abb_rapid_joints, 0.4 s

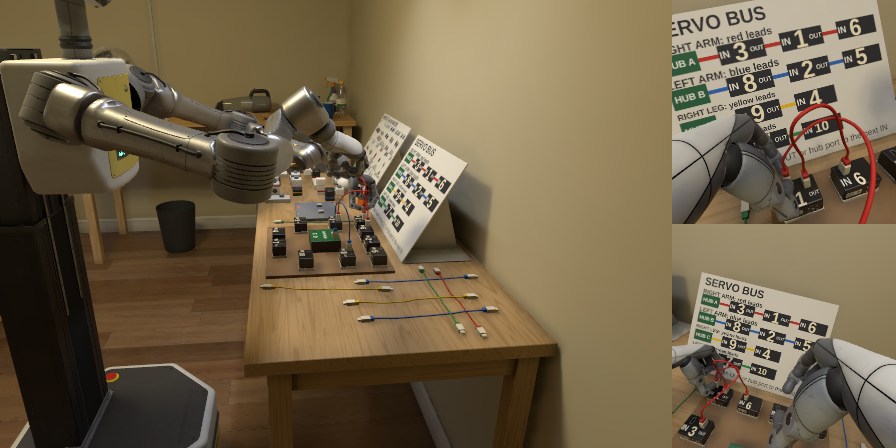R joints 68 42 -66 115 42 -74 100, 661 6 975, 1 40 -92, 100 -7 -2, 13, tips 16 30 122, 18 71 123, 7 47 80, -11 43 72. L joints 50 50 -61 96 43 -47 75, 742 174 826, 1 -41 -91, -100 -6 1, 0, tips 18 -39 122, 19 -63 123, 7 -48 68, -11 -47 60. Torso joints 679. Base. Camera 488 -1171 1285, 12 93 -35, 99 -12 1
T_ROB_R: MoveAbsJ [68.2,41.9,-65.6,115.2,41.9,-73.7,100.3], vmax, fine, tool0;
T_ROB_R: g_MoveTo 12.6;
T_ROB_R: Set_thumb [16.4,30.3,121.9];
T_ROB_R: Set_index [17.9,71.3,123.5];
T_ROB_R: Set_middle [6.7,46.9,80.0];
T_ROB_R: Set_ring [-11.1,43.4,71.5];
T_ROB_L: MoveAbsJ [49.8,49.7,-60.6,95.9,42.8,-47.2,75.3], vmax, fine, tool0;
T_ROB_L: g_MoveTo 0.0;
T_ROB_L: Set_thumb [17.9,-39.3,121.7];
T_ROB_L: Set_index [18.8,-62.5,123.2];
T_ROB_L: Set_middle [7.3,-48.2,67.8];
T_ROB_L: Set_ring [-10.7,-46.9,60.2];
Set_torso [678.6];
Set_base [0.0,0.0,0.0];

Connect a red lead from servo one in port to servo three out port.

T_ROB_R: g_MoveTo 12.9;
T_ROB_R: Set_thumb [16.0,30.3,121.9];
T_ROB_R: Set_index [18.0,71.1,124.0];
T_ROB_R: Set_middle [6.7,46.9,79.8];
T_ROB_R: Set_ring [-11.1,43.4,71.6];
T_ROB_L: MoveAbsJ [48.3,49.4,-60.2,96.0,40.4,-47.5,77.2], vmax, fine, tool0;
T_ROB_L: Set_thumb [20.8,-65.1,107.8];
T_ROB_L: Set_index [24.1,-39.3,109.0];
T_ROB_L: Set_middle [7.3,-48.2,67.7];
T_ROB_L: Set_ring [-10.7,-47.0,60.3];
Set_base [0.1,-0.1,0.0];
